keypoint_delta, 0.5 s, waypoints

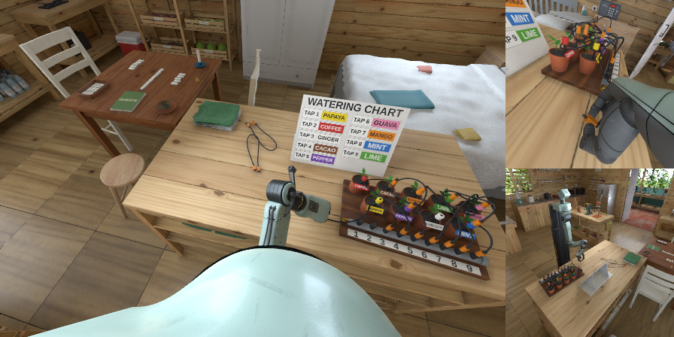R 233 723 357, 12 94 32, 94 -1 -33, 2, tips 22 40 129, 25 68 131, 8 54 76, -14 52 67. Base. Camera 1575, 0 79 61, 100 0 0

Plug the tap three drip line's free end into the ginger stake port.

R534426502475499501469499516t501506498i501495498m500500500r500500501 B500500500
